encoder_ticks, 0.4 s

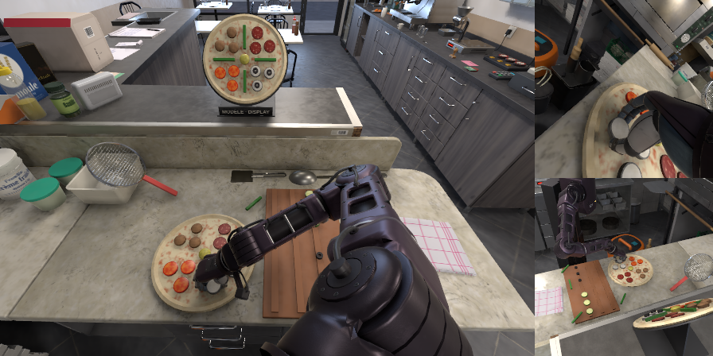R joints 37 64 -79 125 27 -42 37, 359 -141 22, 0 0 -100, 76 65 0, 32, tips 13 17 104, 20 61 105, 5 61 105, -8 35 47, -18 34 43. Torso joints 856. Base. Head -48 44. Camera 105 -64 631, 48 -53 -70, -75 -67 0
2465,2772,1148,3473,2350,1575,2469,32,13,17,104,20,61,105,5,61,105,-8,35,47,-18,34,43,856,0,0,2048,1498,2553

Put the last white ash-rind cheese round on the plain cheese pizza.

2466,2772,1148,3473,2351,1575,2468,36,12,14,104,20,64,105,5,65,106,-8,34,48,-18,34,44,856,0,0,2048,1499,2553
